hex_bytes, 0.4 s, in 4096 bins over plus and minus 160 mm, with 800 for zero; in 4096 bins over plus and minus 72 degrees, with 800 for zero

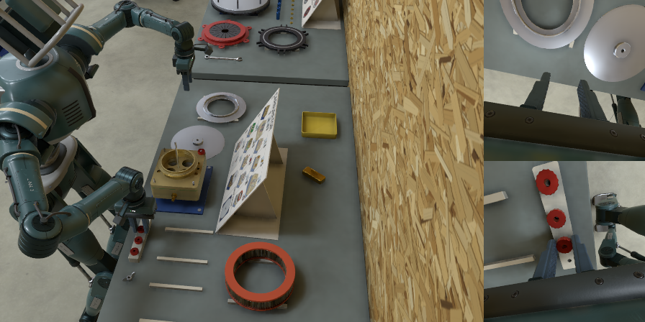R -319 1163 945, 0 100 0, -99 0 10, 24. L -212 1037 1526, 0 100 0, -11 0 -99, 43. Base. Camera 2019, -1 68 73, 100 1 0

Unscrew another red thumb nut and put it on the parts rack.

802800826800800800FF98008008008008008009BC800800800
